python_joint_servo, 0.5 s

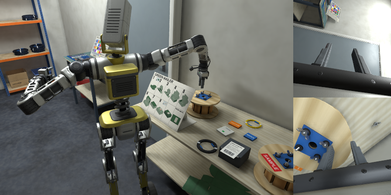R joints 46 125 -90 92 118 -54 65, 106 -649 972, 0 0 -100, 96 -28 0, 41. L joints -52 57 47 120 -26 20 4, 419 394 1129, 91 -41 0, 0 0 100, 50. Torso joints 480. Base. Camera -1119 223 1620, 84 -29 -46, -34 -94 -2
right.servo_j([0.804, 2.182, -1.567, 1.611, 2.052, -0.951, 1.127])
right.gripper.move(0.041)
left.servo_j([-0.909, 0.993, 0.818, 2.089, -0.454, 0.350, 0.075])
left.gripper.move(0.050)
torso.move(0.480)
base.move(0.000, 0.000, 0.000)

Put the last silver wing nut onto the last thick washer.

right.servo_j([0.773, 1.906, -1.400, 1.345, 1.988, -1.073, 1.038])
